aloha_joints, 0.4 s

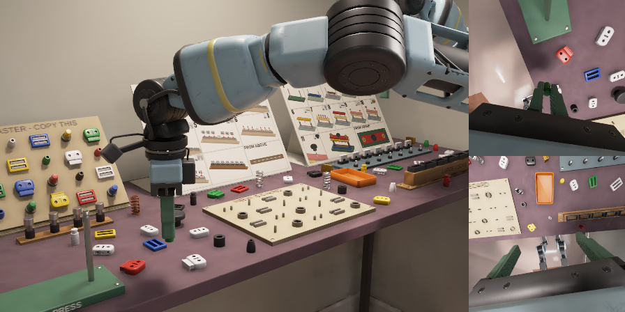R joints 126 14 -66 88 95 -115 76, 496 -47 255, 0 0 -100, 0 -100 0, 110. L joints -24 125 23 60 127 -71 39, 534 612 86, 0 0 -100, 79 -61 0, 14. Torso joints 355. Base. Camera -87 1073 397, 69 -68 -24, -70 -71 0
[-0.419, 2.174, 0.397, 1.048, 2.216, -1.231, 0.680, 0.13, 2.206, 0.252, -1.159, 1.535, 1.660, -2.008, 1.323, 1.00, 0.355, 0.000, 0.000, 0.000]

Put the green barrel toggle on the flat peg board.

[-0.369, 2.174, 0.385, 1.096, 2.199, -1.247, 0.717, 0.07, 2.206, 0.253, -1.159, 1.536, 1.660, -2.008, 1.324, 1.00, 0.355, 0.000, 0.000, 0.000]
